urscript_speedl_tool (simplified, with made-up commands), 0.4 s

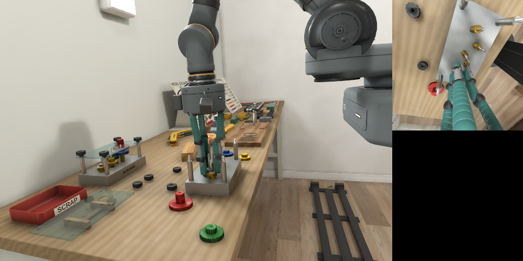R 14 210 604, 0 100 0, 72 0 69, 24. Base. Camera 1062, -2 19 98, 100 8 0

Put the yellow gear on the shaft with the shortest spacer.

speedl(in_tool([-0.001, 0.000, -0.094, 0.00, 0.00, 0.00]), a=5)
rq_move(208)
set_base([0.000, 0.000, 0.000])
